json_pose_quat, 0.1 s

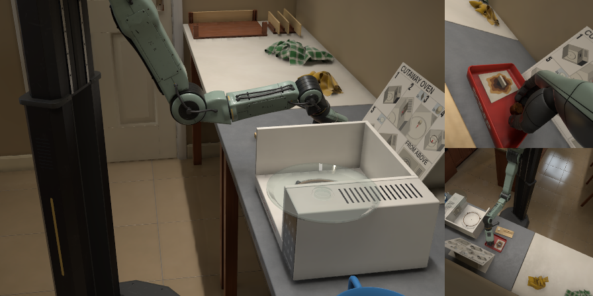R 598 314 -18, 0 0 -100, 56 83 1, 38, tips 20 28 149, 28 85 150, 5 85 150, -16 85 146. Base. Camera 756 -1355 821, -25 85 -45, 96 29 0
{"arm": {"position": [0.598, 0.314, -0.018], "rotation": [0.002, 0.294, 0.956, 0.003], "gripper": 0.038, "thumb": [0.020, 0.028, 0.149], "index": [0.028, 0.085, 0.150], "middle": [0.005, 0.085, 0.150], "ring": [-0.016, 0.085, 0.146]}, "base": [0.000, 0.000, 0.000]}

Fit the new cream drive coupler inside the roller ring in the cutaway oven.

{"arm": {"position": [0.598, 0.313, 0.008], "thumb": [0.020, 0.027, 0.149], "ring": [-0.016, 0.086, 0.146]}}
